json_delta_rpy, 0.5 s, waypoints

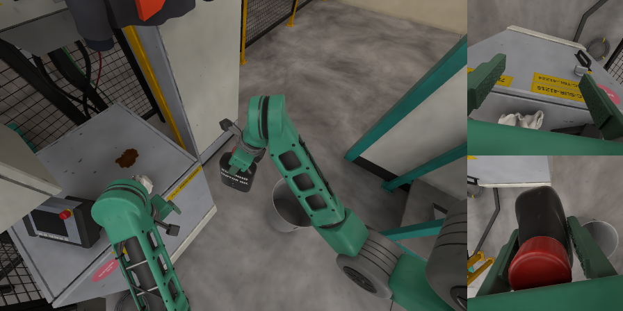R 400 -268 1049, 25 6 -97, 23 -97 0, 57. L 476 4 944, 0 0 -100, 0 100 0, 104. Base. Head -52 59. Camera 242 -54 1539, 32 -40 -86, -78 -62 0

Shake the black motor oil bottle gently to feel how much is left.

{"right": {"position": {"x": 0.9, "y": 66.4, "z": 2.4}, "rotation": {"roll": -0.1, "pitch": 0.5, "yaw": -0.1}, "grip": 0.46}, "left": {"position": {"x": 0.1, "y": 1.9, "z": 0.2}, "rotation": {"roll": 0.1, "pitch": 0.0, "yaw": 0.0}}, "base": {"forward": 0.0, "left": 0.1, "turn_left": 0.0}}
